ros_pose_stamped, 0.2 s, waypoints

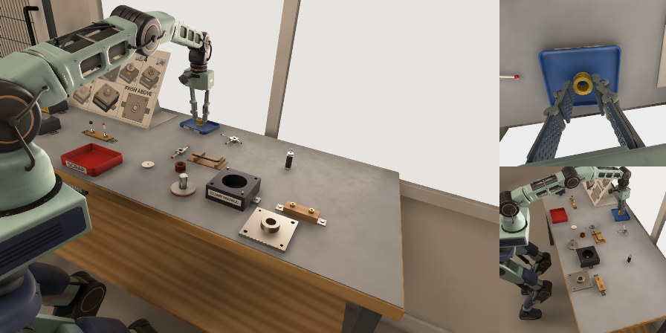R 727 181 49, 9 2 -100, -25 97 0, 31. Base. Camera -116 -554 468, 76 43 -49, 54 -83 11
pose: {position: {x: 0.7274, y: 0.1812, z: 0.0485}, orientation: {x: -0.127, y: 0.991, z: 0.007, w: 0.044}}
gripper: {position: 0.0305}
base: {forward: 0.0000, left: 0.0000, turn_left: 0.000}

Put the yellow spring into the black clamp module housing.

pose: {position: {x: 0.7263, y: 0.1793, z: 0.0655}, orientation: {x: -0.131, y: 0.990, z: 0.007, w: 0.044}}
gripper: {position: 0.0002}
base: {forward: -0.0001, left: 0.0002, turn_left: 0.000}
